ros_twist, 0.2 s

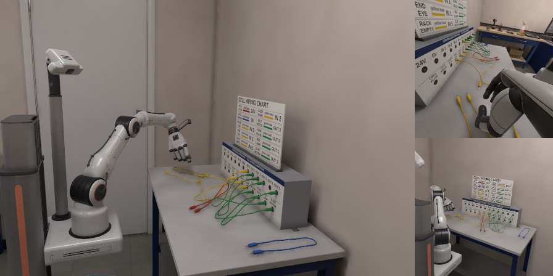R 618 330 81, 41 -12 -90, -28 -96 0, 9, tips 25 45 154, 25 88 157, 9 62 105, -14 57 94, -31 55 84. Base. Camera 66 -1282 573, 37 91 -20, 93 -37 4

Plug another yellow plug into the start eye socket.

twist: {linear: {x: 0.040, y: -0.090, z: -0.050}, angular: {x: 0.02, y: 0.01, z: -0.68}}
gripper: {position: 0.009}
thumb: {thumb_x: 0.000, thumb_y: 0.000, thumb_z: 0.000}
index: {index_x: 0.000, index_y: 0.000, index_z: 0.000}
middle: {middle_x: 0.000, middle_y: 0.000, middle_z: 0.000}
ring: {ring_x: 0.000, ring_y: 0.000, ring_z: 0.000}
little: {little_x: 0.000, little_y: 0.000, little_z: 0.000}
cmd_vel: {linear: {x: 0.000, y: 0.000}, angular: {z: 0.00}}
